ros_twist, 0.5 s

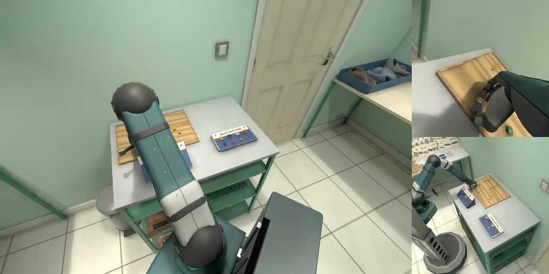R 579 -243 6, -5 2 -100, 89 -45 -5, 6, tips 17 31 106, 18 60 108, 6 43 71. Base. Head -60 46. Camera -20 103 748, 35 -60 -72, -87 -50 0

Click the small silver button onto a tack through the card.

twist: {linear: {x: 0.006, y: -0.004, z: 0.000}, angular: {x: 0.00, y: 0.00, z: 0.00}}
gripper: {position: 0.005}
thumb: {thumb_x: 0.000, thumb_y: 0.000, thumb_z: 0.000}
index: {index_x: 0.000, index_y: 0.000, index_z: 0.000}
middle: {middle_x: 0.000, middle_y: 0.000, middle_z: 0.000}
cmd_vel: {linear: {x: 0.000, y: 0.000}, angular: {z: 0.000}}
head: {pan: 0.00, tilt: 0.00}
